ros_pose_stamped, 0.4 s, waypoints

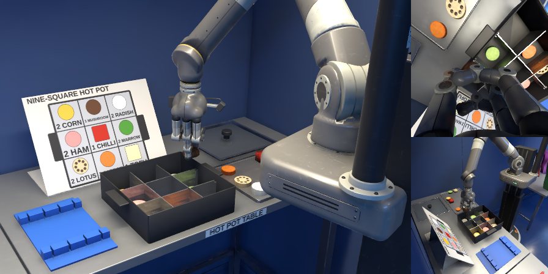R 578 -91 140, 0 -1 -100, -45 89 -1, 48, tips 0 -55 187, 30 -26 118, 0 16 190, -30 -25 119. Base. Camera -329 878 725, 61 -70 -38, -75 -67 3
pose: {position: {x: 0.5781, y: -0.0911, z: 0.1405}, orientation: {x: 0.229, y: -0.973, z: 0.003, w: 0.000}}
gripper: {position: 0.0481}
thumb: {thumb_x: 0.0000, thumb_y: -0.0553, thumb_z: 0.1871}
index: {index_x: 0.0303, index_y: -0.0263, index_z: 0.1183}
middle: {middle_x: 0.0000, middle_y: 0.0161, middle_z: 0.1903}
ring: {ring_x: -0.0303, ring_y: -0.0254, ring_z: 0.1192}
base: {forward: 0.0000, left: 0.0000, turn_left: 0.000}

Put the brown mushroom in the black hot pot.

pose: {position: {x: 0.6334, y: 0.0242, z: 0.1291}, orientation: {x: 0.282, y: -0.959, z: 0.009, w: -0.006}}
gripper: {position: 0.0331}
thumb: {thumb_x: 0.0000, thumb_y: -0.0540, thumb_z: 0.1872}
index: {index_x: 0.0313, index_y: -0.0262, index_z: 0.1185}
middle: {middle_x: 0.0000, middle_y: 0.0145, middle_z: 0.1898}
ring: {ring_x: -0.0303, ring_y: -0.0255, ring_z: 0.1196}
